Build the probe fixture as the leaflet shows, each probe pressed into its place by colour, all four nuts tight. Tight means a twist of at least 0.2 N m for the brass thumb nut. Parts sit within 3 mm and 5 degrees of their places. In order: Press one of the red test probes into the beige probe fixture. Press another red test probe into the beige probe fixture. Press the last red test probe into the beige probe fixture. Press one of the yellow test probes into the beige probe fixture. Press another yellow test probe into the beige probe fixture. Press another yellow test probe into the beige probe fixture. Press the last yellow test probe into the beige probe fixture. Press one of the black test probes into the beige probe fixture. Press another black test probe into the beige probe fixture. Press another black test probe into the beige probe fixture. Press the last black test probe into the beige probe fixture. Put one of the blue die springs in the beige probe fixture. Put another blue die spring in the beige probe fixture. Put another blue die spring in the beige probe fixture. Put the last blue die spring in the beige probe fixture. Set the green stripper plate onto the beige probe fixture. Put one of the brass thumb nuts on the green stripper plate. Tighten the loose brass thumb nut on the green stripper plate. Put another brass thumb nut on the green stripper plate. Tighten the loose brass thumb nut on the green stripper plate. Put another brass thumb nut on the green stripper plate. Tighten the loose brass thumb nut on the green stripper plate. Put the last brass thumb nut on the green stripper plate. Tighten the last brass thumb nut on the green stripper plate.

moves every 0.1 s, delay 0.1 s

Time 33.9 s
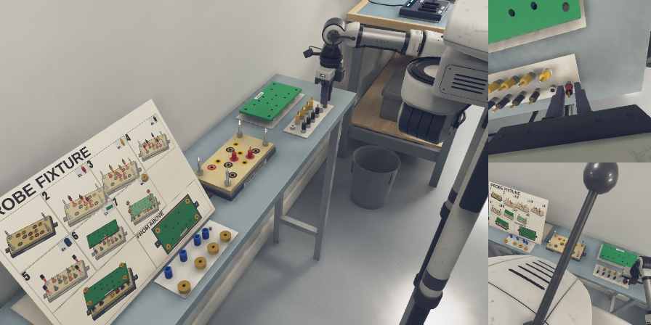C538 R565676553499600500550500587020e650623523

hold
R500499500500500500480
hold
hold
hold
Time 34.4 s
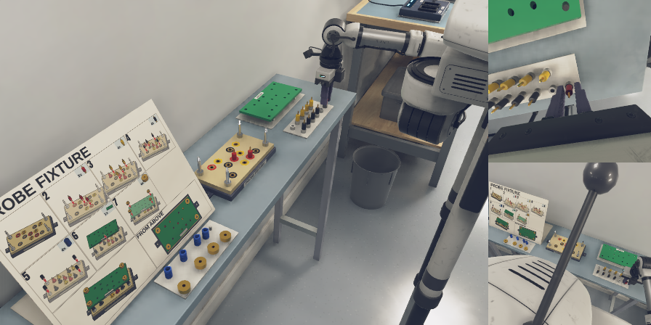C538 R565676553499600500550500587013e650623523

hold
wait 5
R499497500
R499492501
R499484501
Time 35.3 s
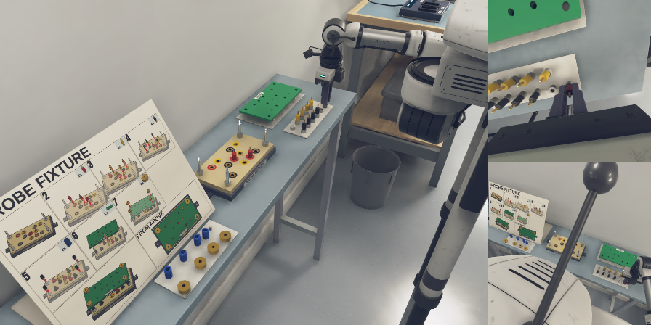C538 R565675553500600500550500587012e650622523

R500476501
R500467501
R498462499
R488463490
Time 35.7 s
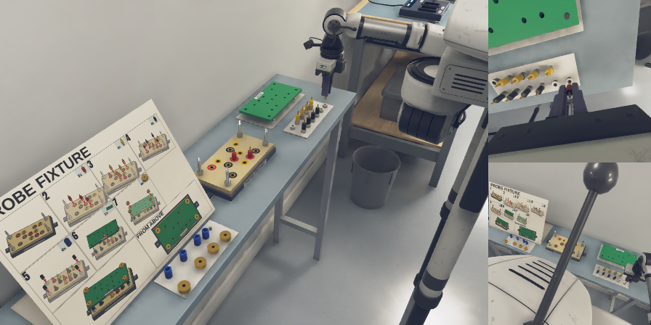C538 R565664553499600500550500587012e649616523

R478469478
R469483468
R464495463
R460501461
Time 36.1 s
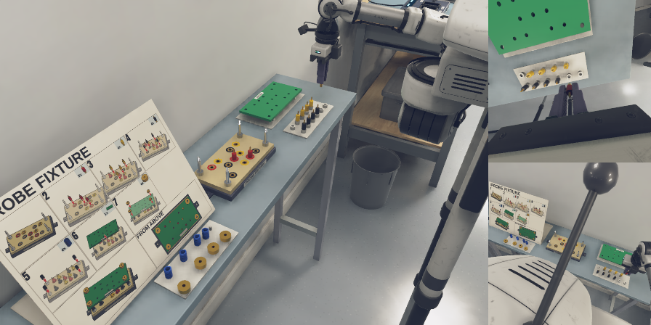C538 R555654544500600501550500587012e641610527

R459500461
R459500462
R460501462
R461501461
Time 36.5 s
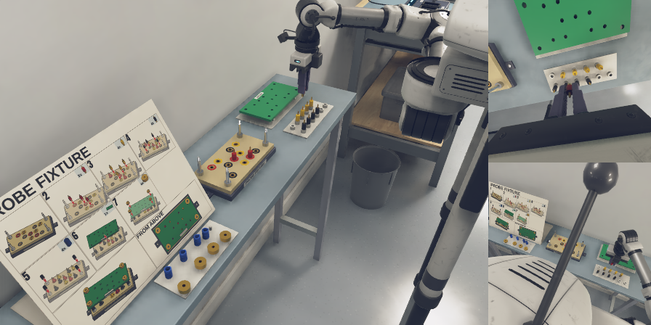C538 R539654528500600501550500587012e626607532

R462500460
R463499460
R464499461
R463499462
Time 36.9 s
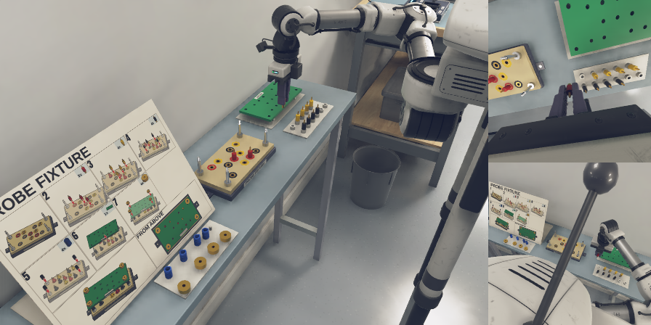C538 R523654511500600500550500587012e608604535

R462499462
R462499462
R462499463
R462499463e451491490
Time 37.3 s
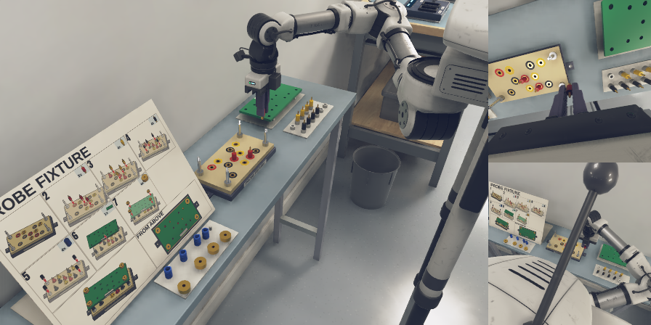C538 R508654496500600500550500587012e587601534

R462499464
R463499464
R463500465
R462503463
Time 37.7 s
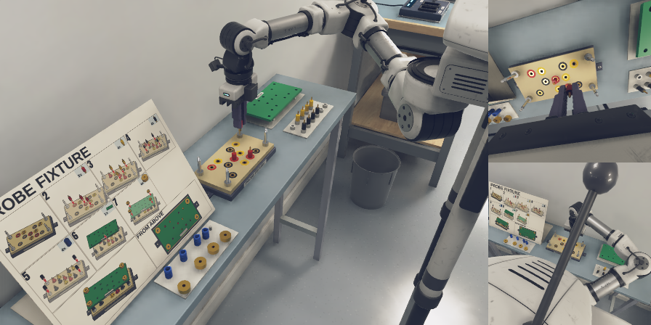C538 R493653481500600500550500587012e567598528

R463508463
R471518470
R481528480
R491531490
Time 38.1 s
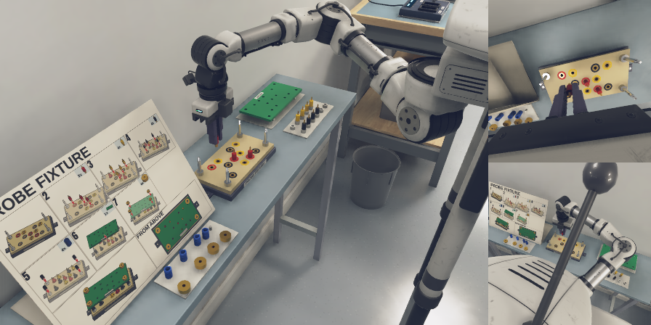C538 R479658468500600500550500587012e551601520

R497528496
R500520500
R500513500
hold
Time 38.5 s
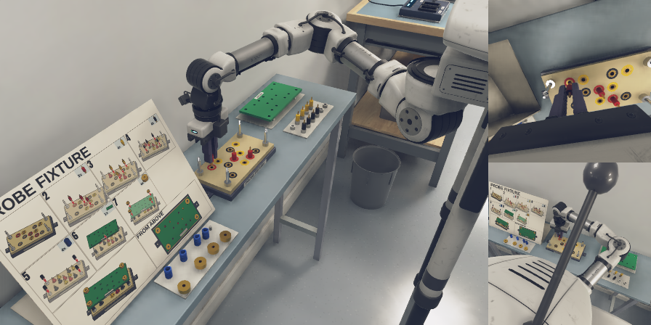C538 R478668466500600500550500587012e550605521

hold
hold
R500500500
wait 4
R500499500
hold
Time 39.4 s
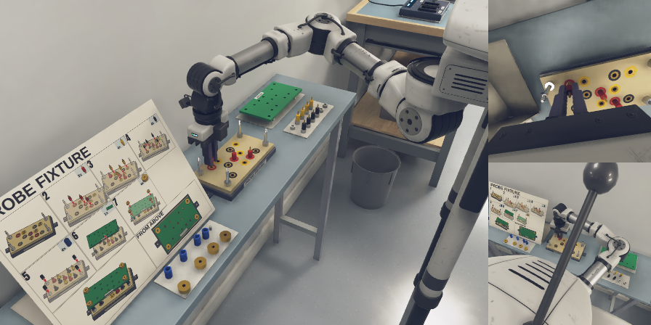C538 R478669466500600500550500587012e550606521

R500500500
R500501500
R500502500
R500504500
R500505501
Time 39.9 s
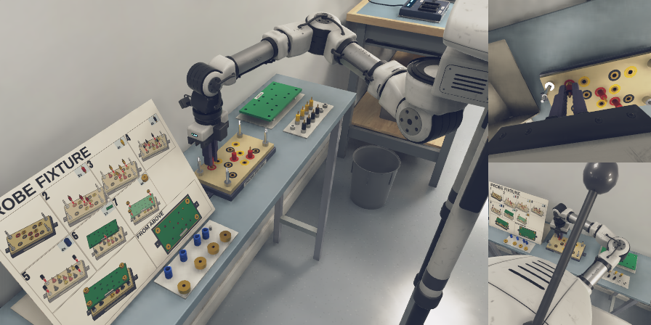C538 R478670466499600500550500587012e550606521

R500506501
R499507501
R500507500
R500507500
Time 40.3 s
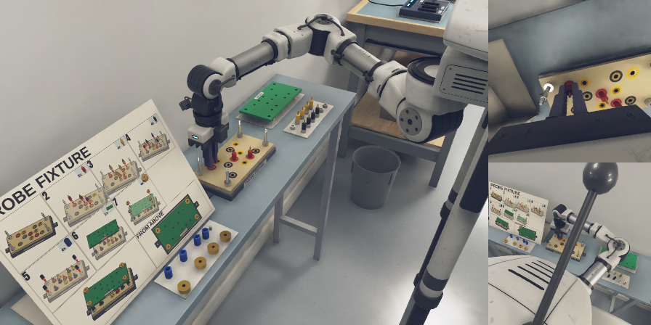C538 R478671466500600500550500587012e550607521

R500508500
R500509500
hold
hold
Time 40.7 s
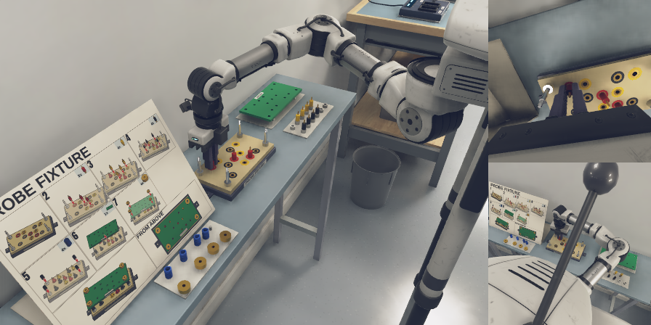C538 R478672466499600500550500587012e549607521

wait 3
R500502500
R500500500
R500498500
R500497499
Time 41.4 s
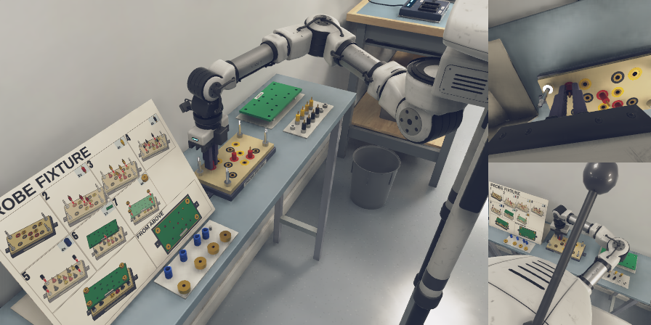C538 R478672466500600500550500587012e549607521

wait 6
R500498500500500500514
R500499500500500500508
hold
hold
hold
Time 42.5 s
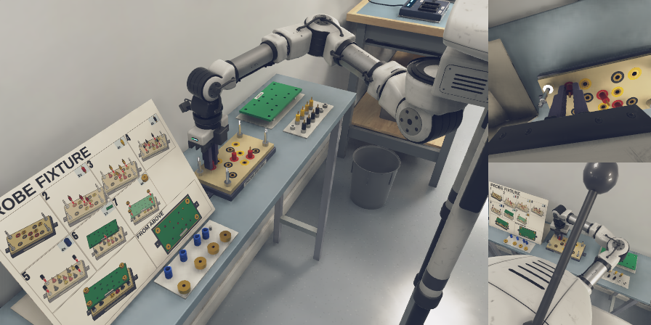C538 R478672466500600501550500587020e549607521

hold
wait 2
R500496500
R500492500
R500484500
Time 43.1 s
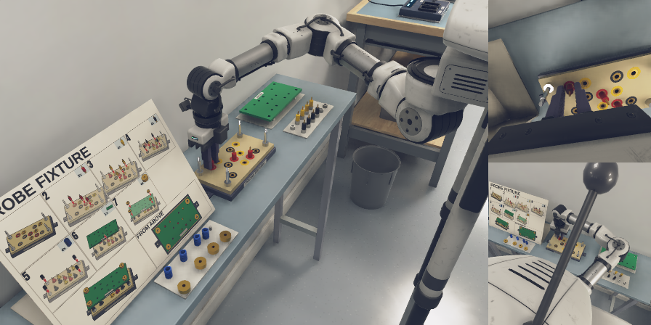C538 R478670466500600500550500587020e549606521

R501478501
R504470504
R509469509
R520477519
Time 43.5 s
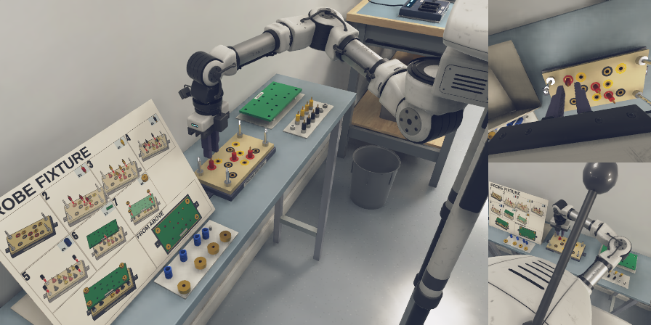C538 R479660467499600501550500587020e552601521

R531489529
R537497535
R537499536
R537501536
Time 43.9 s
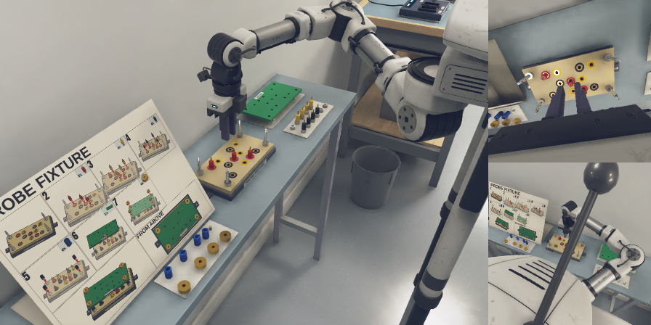C538 R493657480499600500550500587020e569600529

R537502536
R537502537
R537500538
R538499537
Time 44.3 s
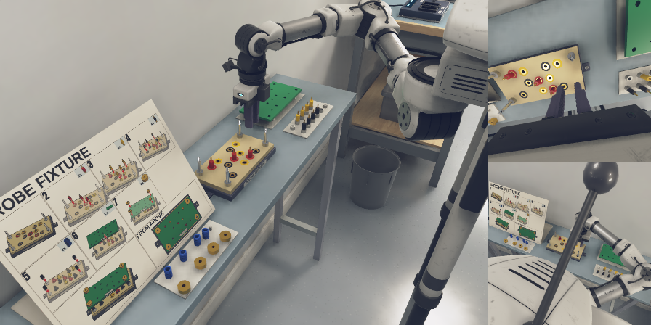C538 R508657496499600500550500587020e590602535

R539499536
R539498537
R539497537
R538498536
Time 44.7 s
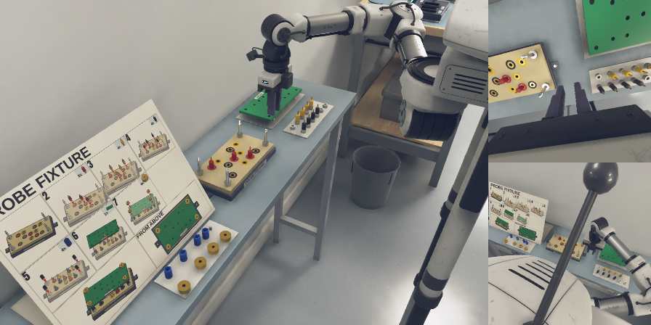C538 R524656511499600500550500587020e611604535

R536502535
R534508534
R531516531e535510491
R519527521
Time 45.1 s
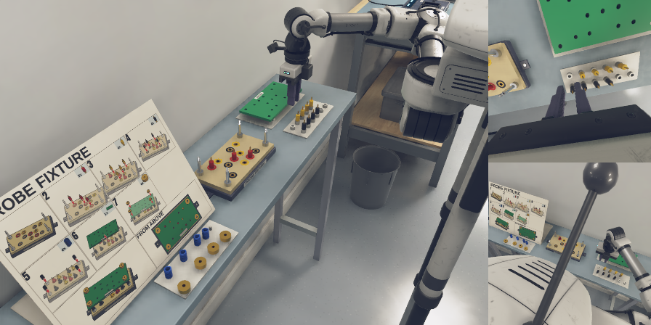C538 R538659525499600500550500587020e628608532

R508536510
R501535503
R501529502500500500500
R501519501
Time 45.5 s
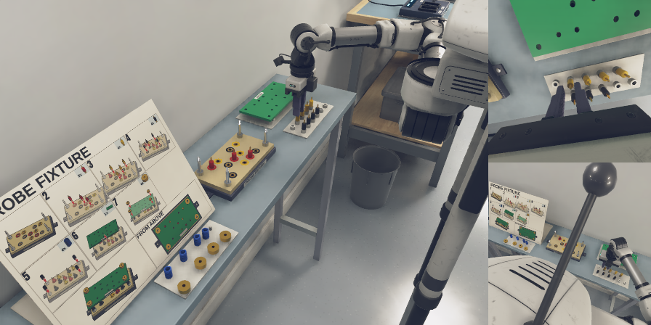C538 R540673527500600500550500587020e630615532

R500512500
R500506500
hold
hold
